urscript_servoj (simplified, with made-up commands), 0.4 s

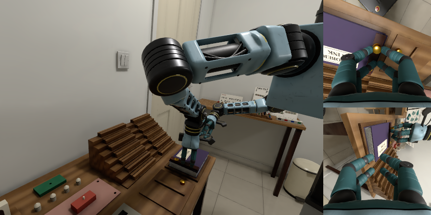R joints 33 24 -59 72 107 -63 -93, 407 32 90, -25 85 -47, -13 45 88, 12, tips 18 -14 131, 19 14 131, -19 14 131, -19 -14 131. L joints 64 71 -111 129 -129 62 -158, 283 253 62, 0 0 -100, -68 73 0, 14, tips 18 15 131, 19 -15 131, -19 -7 128, -19 7 128. Torso joints 813. Base. Camera -101 684 454, 78 -56 -28, -56 -83 8
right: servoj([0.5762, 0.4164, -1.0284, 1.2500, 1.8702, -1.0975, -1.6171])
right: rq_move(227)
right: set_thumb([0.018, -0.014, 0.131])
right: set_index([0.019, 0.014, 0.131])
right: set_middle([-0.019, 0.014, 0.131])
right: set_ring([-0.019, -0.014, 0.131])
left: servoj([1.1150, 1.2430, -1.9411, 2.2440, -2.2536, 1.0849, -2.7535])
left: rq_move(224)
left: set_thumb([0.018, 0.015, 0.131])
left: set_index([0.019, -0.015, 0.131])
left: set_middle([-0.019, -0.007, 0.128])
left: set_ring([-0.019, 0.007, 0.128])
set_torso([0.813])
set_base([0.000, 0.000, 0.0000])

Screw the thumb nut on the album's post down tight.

left: servoj([1.0690, 1.2758, -1.9014, 2.2628, -2.2674, 1.0860, -2.3942])
left: rq_move(214)
left: set_thumb([0.019, 0.018, 0.131])
left: set_index([0.019, -0.019, 0.132])
left: set_middle([-0.019, -0.010, 0.129])
left: set_ring([-0.019, 0.010, 0.129])
set_base([0.000, 0.000, -0.0001])
